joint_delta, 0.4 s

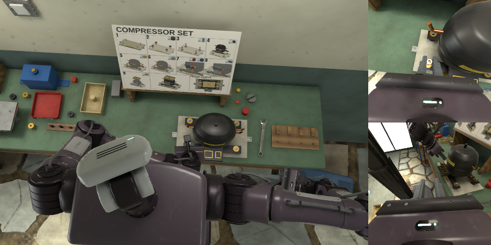R joints 21 110 -97 107 6 67 -157, 175 -368 190, 19 90 -40, 98 -21 0, 24. L joints 43 4 -111 97 18 -95 -83, 328 -105 84, 65 5 -76, 7 -100 0, 14. Torso joints 881. Base. Camera -10 -103 1339, 32 2 -95, 5 -100 0

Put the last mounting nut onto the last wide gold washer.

L499503492496501507507497 B500500500
